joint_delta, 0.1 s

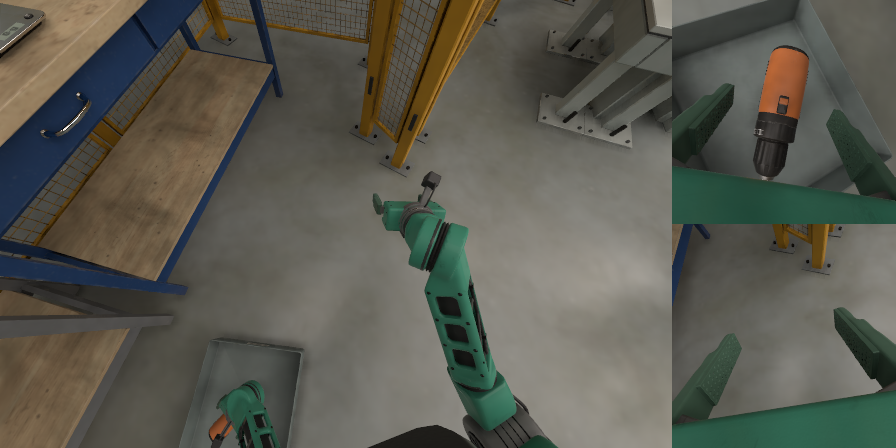R joints -9 -33 39 118 131 99 -8, 457 -243 721, 67 -22 -71, -31 -95 0, 104. L joints 31 -33 -2 85 113 69 97, 27 433 262, -30 56 -77, 88 47 0, 104. Torso joints 26. Base. Camera 253 -17 1222, 35 -11 -93, -29 -96 0

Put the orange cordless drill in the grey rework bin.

L459433529596508580451500 B500500500
